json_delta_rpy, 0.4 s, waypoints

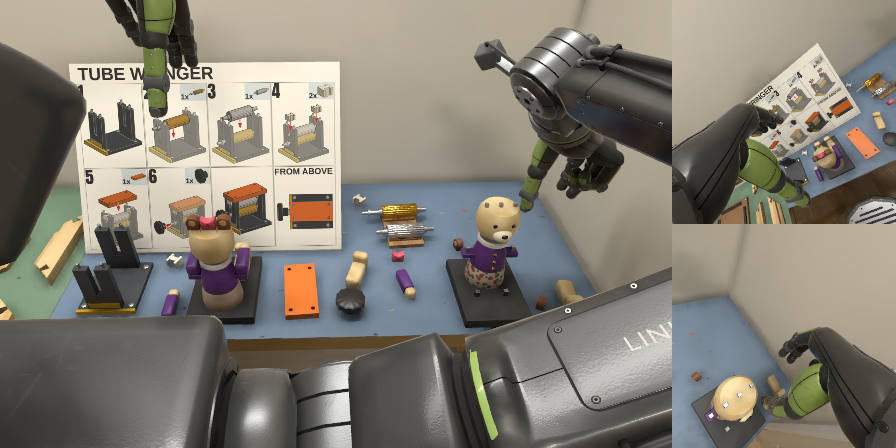R 407 -503 179, 9 4 -100, 47 -88 0, 59, tips 15 9 125, 24 85 126, 6 83 125, -10 40 66, -21 39 60. L 355 -64 361, 0 0 -100, -100 0 0, 96, tips 15 12 123, 21 -106 124, 4 -106 125, -13 -107 122, -28 -104 102. Camera -109 -205 546, 78 -3 -62, -4 -100 0

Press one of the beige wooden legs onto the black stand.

{"right": {"position": {"x": -12.3, "y": -38.1, "z": -11.0}, "rotation": {"roll": 1.7, "pitch": -3.6, "yaw": -14.6}, "grip": 0.48, "thumb": {"thumb_x": 0.0, "thumb_y": 6.5, "thumb_z": 0.0}, "index": {"index_x": 0.0, "index_y": -7.6, "index_z": 0.0}, "middle": {"middle_x": 0.0, "middle_y": -7.9, "middle_z": 0.1}, "little": {"little_x": 0.2, "little_y": -0.1, "little_z": 0.1}}, "left": {"position": {"x": -0.4, "y": 0.3, "z": 0.2}}}
